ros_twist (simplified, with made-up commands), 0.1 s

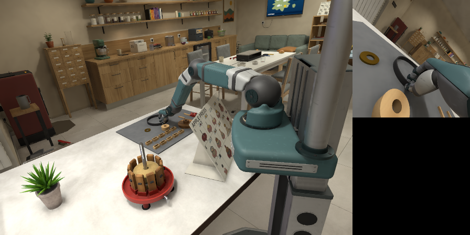R 623 -505 24, 23 -21 -95, 69 -65 31, 0, tips 16 41 123, 23 52 125, 9 53 124. Base. Camera 153 719 656, 26 -87 -42, -96 -25 -9

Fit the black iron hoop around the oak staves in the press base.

twist: {linear: {x: -0.001, y: 0.001, z: 0.067}, angular: {x: 0.00, y: 0.00, z: 0.00}}
gripper: {position: 0.000}
thumb: {thumb_x: 0.000, thumb_y: 0.000, thumb_z: 0.000}
index: {index_x: 0.000, index_y: 0.000, index_z: 0.000}
middle: {middle_x: 0.000, middle_y: 0.000, middle_z: 0.000}
cmd_vel: {linear: {x: 0.000, y: 0.000}, angular: {z: 0.00}}
